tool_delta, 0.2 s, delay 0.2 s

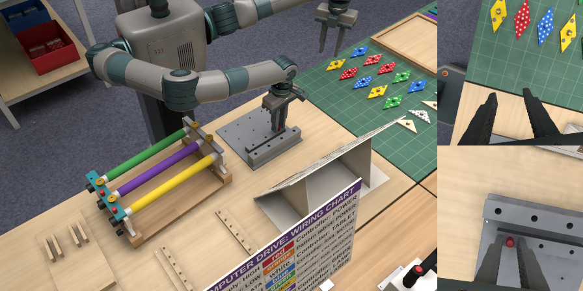R 159 1001 932, 0 100 0, -79 0 -62, 25. L 356 843 1152, 0 100 0, 86 0 -51, 45. Base. Camera 1902, -4 76 65, 100 6 0

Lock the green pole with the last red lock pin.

R500500505500500500475 L500500500 B500500500
